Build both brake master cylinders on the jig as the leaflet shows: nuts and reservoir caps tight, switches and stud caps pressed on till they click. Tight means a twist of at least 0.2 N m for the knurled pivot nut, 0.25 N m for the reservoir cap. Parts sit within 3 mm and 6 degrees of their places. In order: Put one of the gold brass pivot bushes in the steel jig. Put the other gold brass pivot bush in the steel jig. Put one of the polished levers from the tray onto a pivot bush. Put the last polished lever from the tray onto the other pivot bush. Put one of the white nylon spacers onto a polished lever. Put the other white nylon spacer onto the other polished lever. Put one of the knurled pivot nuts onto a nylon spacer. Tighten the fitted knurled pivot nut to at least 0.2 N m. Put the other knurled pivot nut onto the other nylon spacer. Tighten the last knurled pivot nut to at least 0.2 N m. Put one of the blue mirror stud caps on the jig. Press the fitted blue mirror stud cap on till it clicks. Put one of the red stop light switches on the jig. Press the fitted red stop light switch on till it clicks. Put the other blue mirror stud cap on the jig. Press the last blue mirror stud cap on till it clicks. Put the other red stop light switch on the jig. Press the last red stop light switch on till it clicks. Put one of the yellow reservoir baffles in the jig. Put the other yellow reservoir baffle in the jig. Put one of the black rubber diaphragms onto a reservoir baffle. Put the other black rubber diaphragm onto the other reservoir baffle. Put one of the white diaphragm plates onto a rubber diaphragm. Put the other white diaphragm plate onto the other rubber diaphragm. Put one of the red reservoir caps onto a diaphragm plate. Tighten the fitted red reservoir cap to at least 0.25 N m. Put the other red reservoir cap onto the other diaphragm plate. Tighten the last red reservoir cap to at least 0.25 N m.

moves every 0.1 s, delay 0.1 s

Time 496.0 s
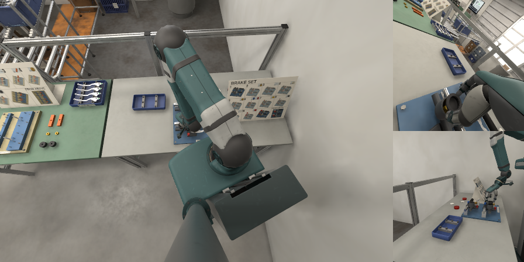C568 R477716348498600502445497583026t515518624i515573625m506544569e482580347 E475568

hold
R500501500
R500503500
R500504500
R500504500
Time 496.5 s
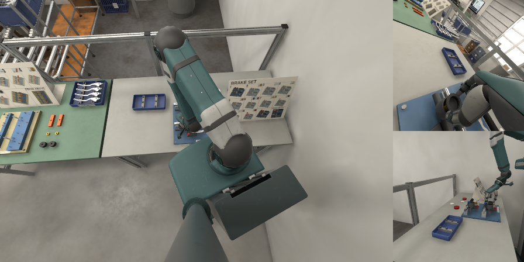C568 R477717348498600502445498583026t515518624i515573625m506544569e482581348 E475568

R500504500
R500504500
R500504500
R500505500
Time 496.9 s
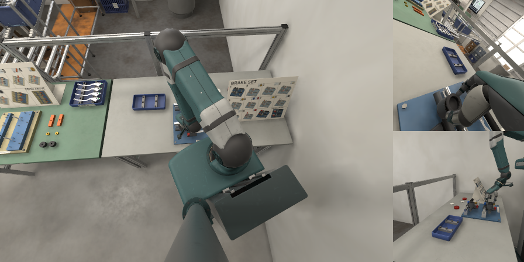C568 R477719348498600502445498583026t515518624i515573625m506544569e481583348 E475568

R500505500
R500505500
hold
R500502500
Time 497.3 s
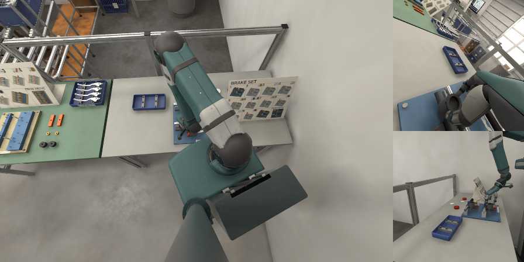C568 R477721348498600502445497583026t515518624i515573625m506544569e481585349 E475568

R500500500
hold
hold
hold
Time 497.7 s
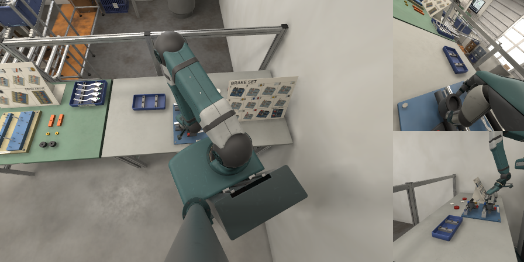C568 R477720348498600502445497583026t515518624i515573625m506544569e481585349 E475568

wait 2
Rt500503500i501497500
Rt500501500i500499500
Rt500498500i500502500
Rt500496500i500504500
Rt500494500i500508500m500500501
Rm500500503
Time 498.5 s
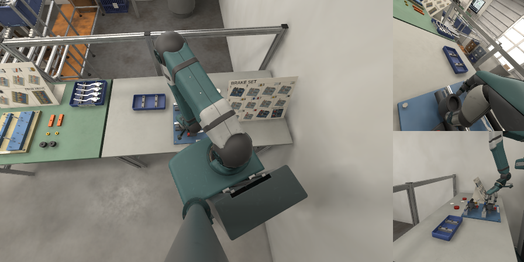C568 R477721348498600502445498583032t515514624i515578625m506544569e481585349 E475568

Rt500498500m500500504
Rm500500504
R500496500
R500485501499500499500
